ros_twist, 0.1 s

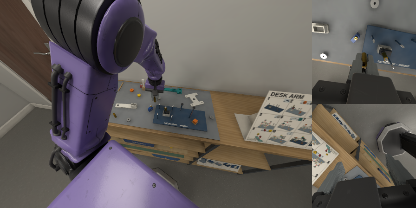R 390 -335 302, 0 0 -100, -99 10 0, 94. L 449 274 154, -1 1 -100, 41 -91 -1, 13. Base. Head 34 52. Camera 113 42 615, 52 34 -78, 56 -83 0

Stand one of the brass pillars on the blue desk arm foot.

right_twist: {linear: {x: 0.000, y: 0.000, z: 0.000}, angular: {x: 0.00, y: 0.00, z: 0.00}}
right_gripper: {position: 0.094}
left_twist: {linear: {x: 0.143, y: -0.193, z: 0.015}, angular: {x: 0.00, y: 0.00, z: 0.00}}
left_gripper: {position: 0.000}
cmd_vel: {linear: {x: 0.000, y: 0.000}, angular: {z: 0.00}}
head: {pan: 0.00, tilt: 0.00}
